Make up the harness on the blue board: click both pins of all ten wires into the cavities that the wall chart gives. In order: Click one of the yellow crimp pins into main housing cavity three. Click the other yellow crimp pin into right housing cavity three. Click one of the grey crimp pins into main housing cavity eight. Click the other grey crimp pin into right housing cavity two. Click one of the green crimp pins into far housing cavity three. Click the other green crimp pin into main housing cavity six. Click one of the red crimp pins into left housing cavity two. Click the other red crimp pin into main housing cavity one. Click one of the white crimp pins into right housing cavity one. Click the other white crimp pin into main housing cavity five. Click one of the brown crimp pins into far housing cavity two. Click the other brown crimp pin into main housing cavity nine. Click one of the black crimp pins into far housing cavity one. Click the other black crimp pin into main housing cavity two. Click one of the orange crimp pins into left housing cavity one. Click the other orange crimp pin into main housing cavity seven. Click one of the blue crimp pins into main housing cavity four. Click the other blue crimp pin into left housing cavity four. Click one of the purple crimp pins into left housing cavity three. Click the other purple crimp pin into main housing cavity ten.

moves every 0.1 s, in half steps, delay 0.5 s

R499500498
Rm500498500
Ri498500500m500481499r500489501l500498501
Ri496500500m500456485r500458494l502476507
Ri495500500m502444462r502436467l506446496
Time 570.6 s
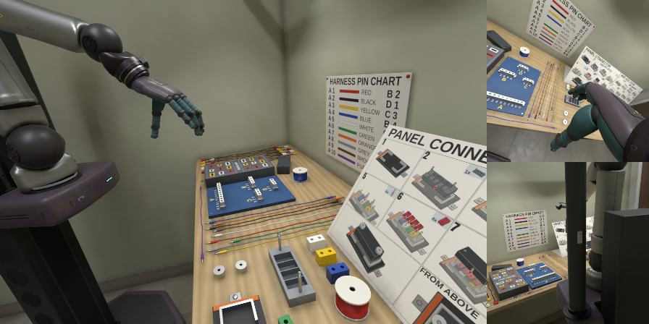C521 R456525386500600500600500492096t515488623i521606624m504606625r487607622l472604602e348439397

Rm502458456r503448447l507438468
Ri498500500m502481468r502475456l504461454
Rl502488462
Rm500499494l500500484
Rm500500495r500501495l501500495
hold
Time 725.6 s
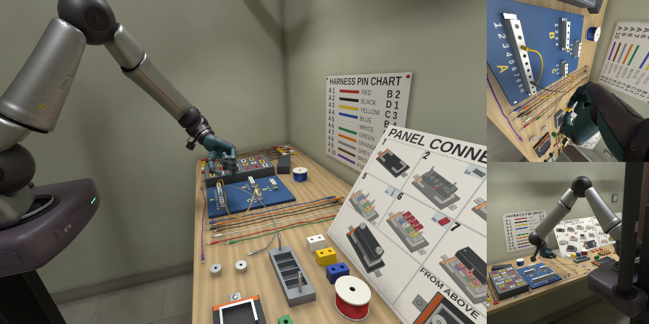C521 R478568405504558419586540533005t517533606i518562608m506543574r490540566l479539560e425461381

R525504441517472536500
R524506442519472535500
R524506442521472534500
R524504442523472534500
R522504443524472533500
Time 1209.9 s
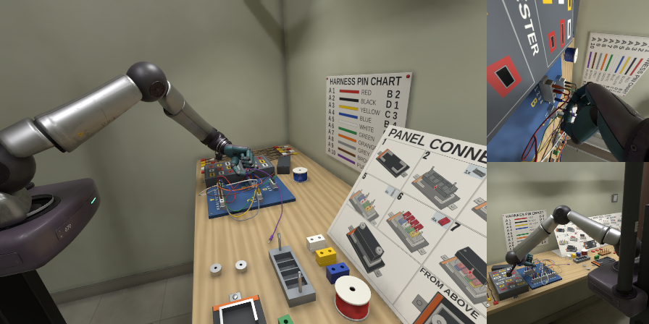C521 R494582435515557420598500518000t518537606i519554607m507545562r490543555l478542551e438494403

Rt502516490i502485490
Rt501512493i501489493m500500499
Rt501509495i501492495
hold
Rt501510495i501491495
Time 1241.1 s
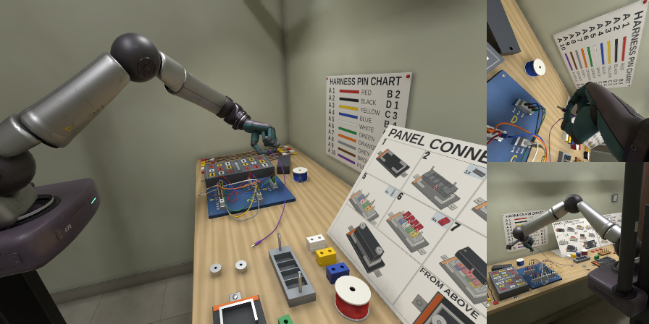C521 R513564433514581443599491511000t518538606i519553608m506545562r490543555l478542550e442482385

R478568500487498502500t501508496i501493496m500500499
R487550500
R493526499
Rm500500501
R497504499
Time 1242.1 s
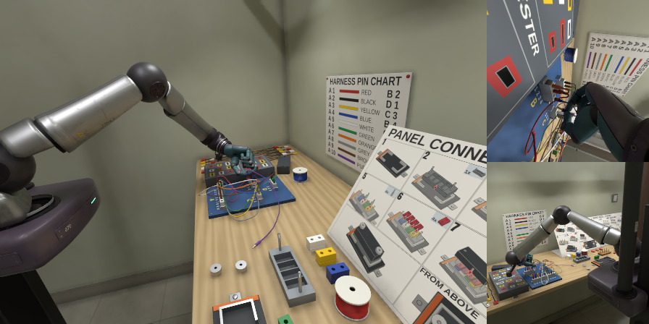C521 R494582435515557419598500518000t518538606i519553608m506545562r490543555l478542550e438495403

hold
hold
hold
hold
hold
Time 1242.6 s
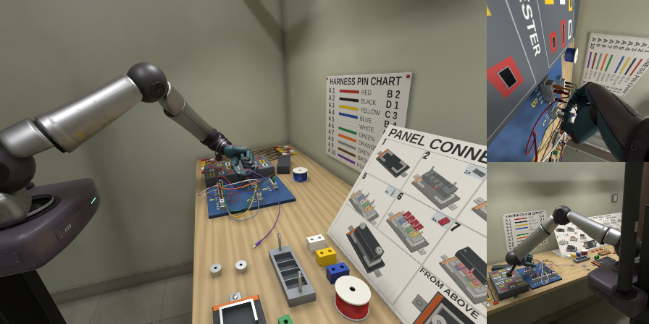C521 R494582435515557419598500518000t518537606i519553608m506545563r490543555l478542550e438495403

hold
hold
hold
hold
hold
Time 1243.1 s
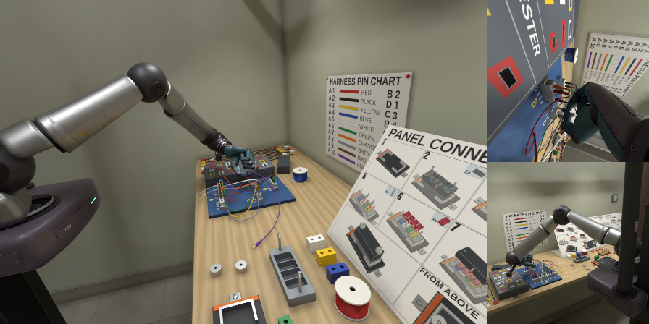C521 R494582435515557419598500518000t518537606i519553608m506545563r490543555l478542550e438495403

hold
hold
hold
R502502510e503516505
R508506521e503528512
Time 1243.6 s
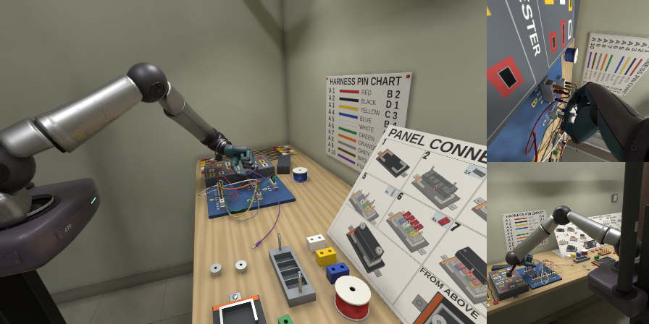C521 R494582435515557419598500518000t518537606i519553608m506545563r490543555l478542550e438495403

R512508525
R516506519
R518504509
R518502500
R511502495
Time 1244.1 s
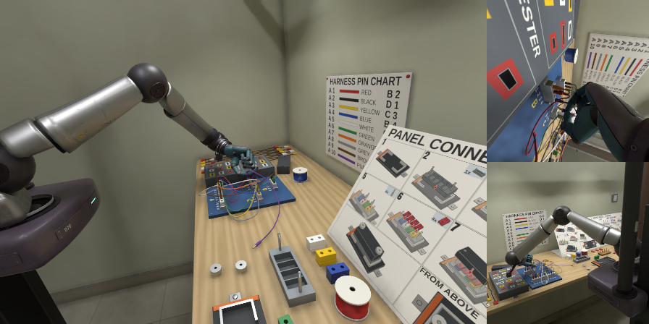C521 R495582435515557419598500518000t518537606i519553608m506545563r490543555l478542550e438495403

R506504493
R501504493
R500508496
hold
R496504500
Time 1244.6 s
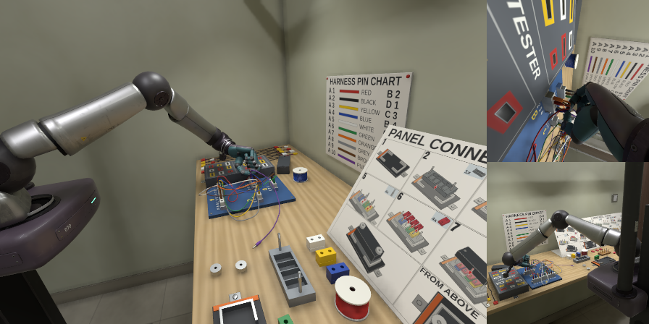C521 R498584439515557419598500518000t518537606i519553608m506545563r490543555l478542550e438500405

R495502503
R495502503
Rt501510495
R496502502t502512494i503489493
Rt502513493i503487492
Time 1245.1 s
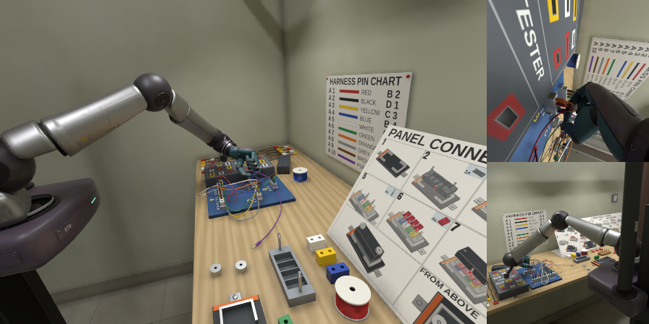C521 R499585438515557419598500518000t518537606i519553608m506545563r490543555l478542550e439501405

Rt502515491i503486490
Rt503517490i504484489
Rt503518488i504483487
R496502502
R494502505
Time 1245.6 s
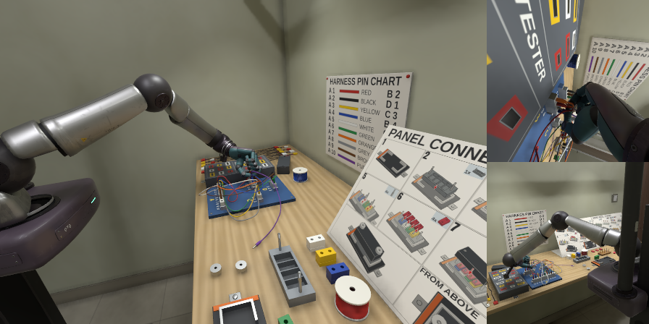C521 R498586439515557419598500518000t517538606i519553608m506545563r490543555l478542550e439501406

R493502508
R492502511
R492502511
R490504511
R490504511
R489506510
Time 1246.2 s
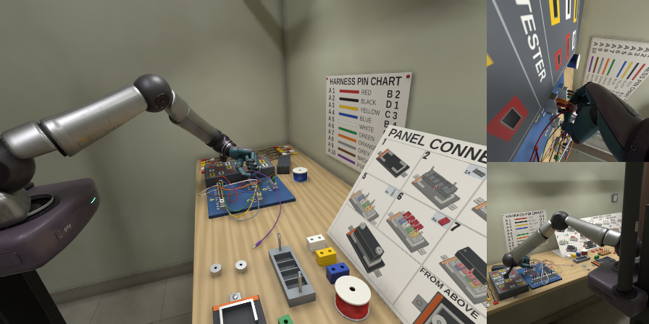C521 R498586439515557419598500518000t517538606i519553608m506545563r490543555l478542550e438502406

hold
R490506502
R492504497
R494504496
R494506496
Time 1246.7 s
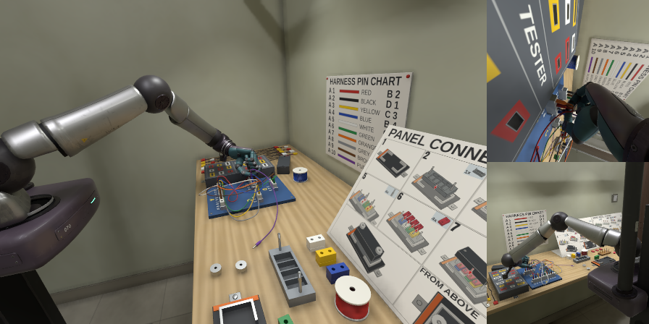C521 R498585440515557419598499518000t516538606i519553609m506545563r490543555l478542550e438502407

R493506499
R493506499501500502500
hold
hold
hold
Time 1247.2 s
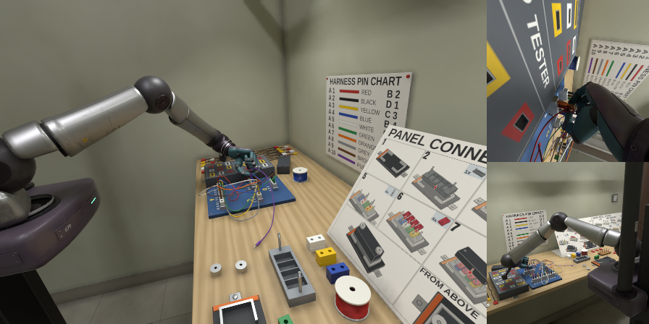C521 R498586441515557419598499518000t516539606i519554609m506545563r490543555l478542550e438503407

R494504501
R496502500
R495502498
R496502497
hold
R497502499
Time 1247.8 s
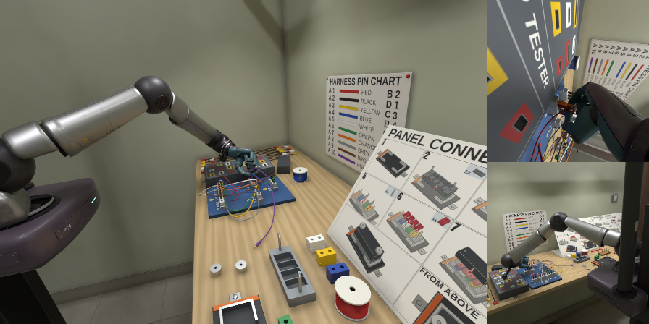C521 R498586441515557420598499518000t516539606i519554609m506545563r490543555l478542550e438503407

R495502503
hold
R492504502
R490504502
R491504500
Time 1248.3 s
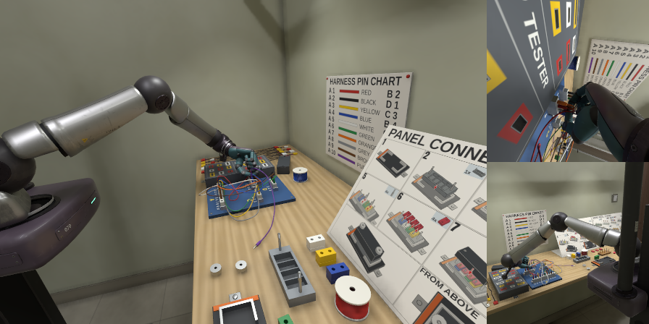C521 R498586441515557420598499518000t516539606i519554609m506545563r490543555l478542550e438503407

R492504497
hold
R494506496
R495506498
R494506501
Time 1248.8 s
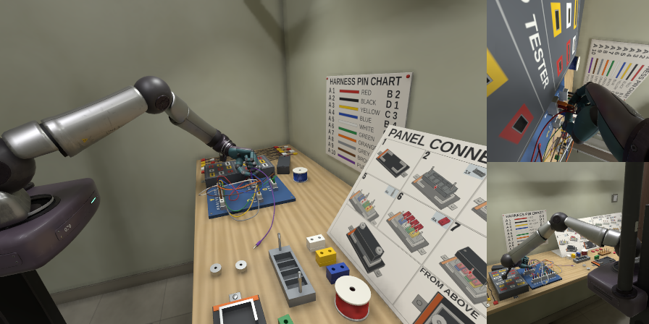C521 R498586441515557419598499518000t516539606i519554609m506545563r490543555l478542550e438503407

hold
hold
hold
R495500498
R495498498
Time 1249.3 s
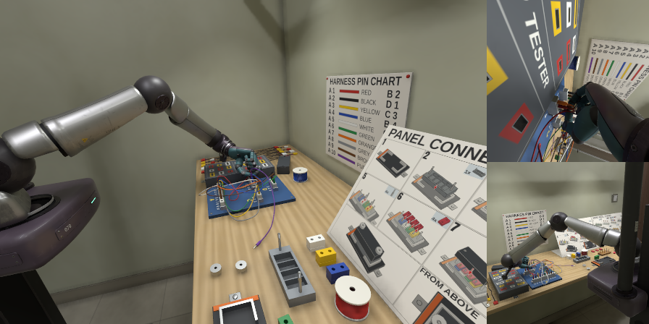C521 R498586441515557420598499518000t516539606i519554609m506545563r490543555l478542550e438502407

R496496497
R496496497
hold
R497498495
hold
R498502496
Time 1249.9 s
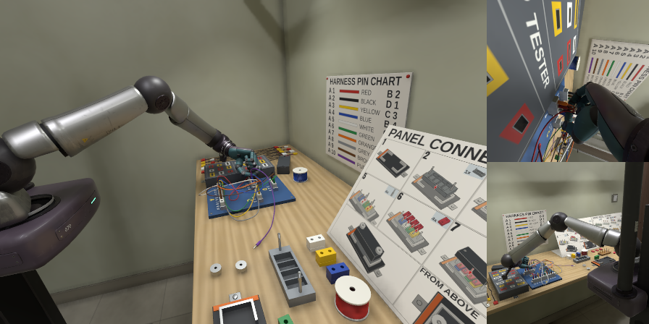C521 R498586441515557419598499518000t516539606i519554609m506545563r490543555l478542550e438503407

R496502497t504516490i504482487
Rt504517489
Rt504518489i504481486
hold
hold
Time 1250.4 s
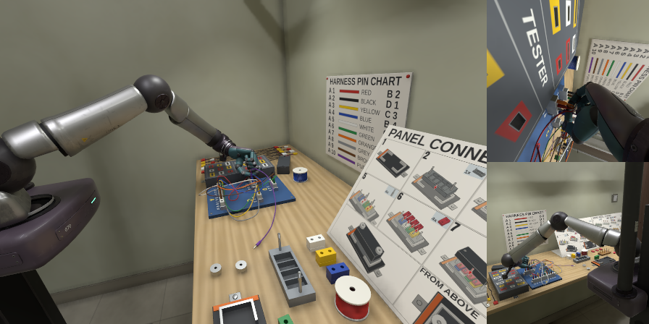C521 R498586440515557420598500518000t516539606i519554609m506545563r490543555l478542550e438502407

hold
hold
hold
hold
hold
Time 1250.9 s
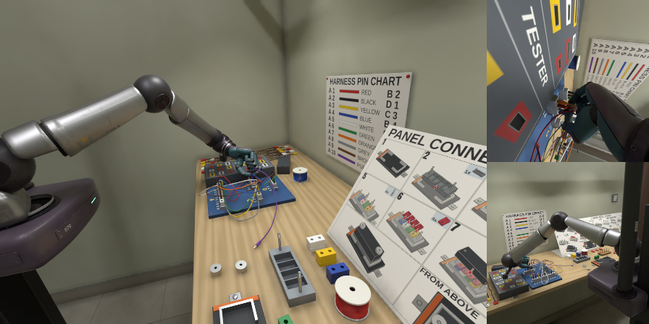C521 R498586440515557420598500518000t516539606i519554609m506545563r490543555l478542550e438502407

R498500501
R501500502
R502500504
R500500504
R498500505
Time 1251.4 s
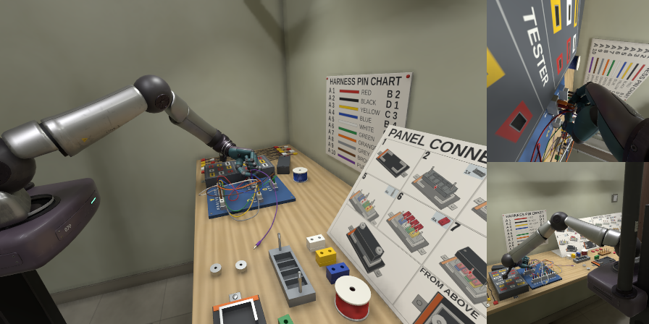C521 R498586440515557420598500518000t515539606i519554609m506545563r490543555l478542550e438502407

R496500506
R494500505
R493500503
R491500500
R492500497
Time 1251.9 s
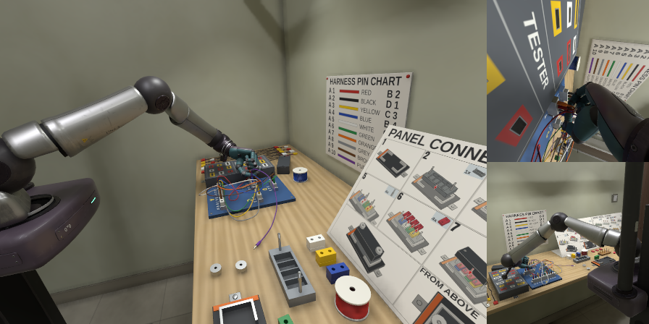C521 R498586441515557419598500518000t516538607i519554609m506545563r490543555l478542550e438503407

R494500496
R498502496
hold
R497502499
hold
